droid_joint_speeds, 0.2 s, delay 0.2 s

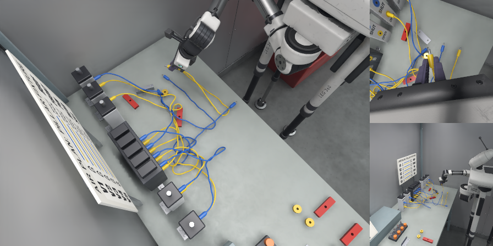R joints 107 108 -73 131 84 -87 82, 571 -297 1060, 28 -42 -86, -82 -57 0, 13. Torso joints 633. Base. Camera 885 192 1846, -23 -32 -92, -76 64 -3

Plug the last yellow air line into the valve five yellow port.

[-0.56, -0.25, -0.32, -0.39, -0.14, 0.47, -1.08, 1.00, -0.002, 0.000, 0.000, 0.00]
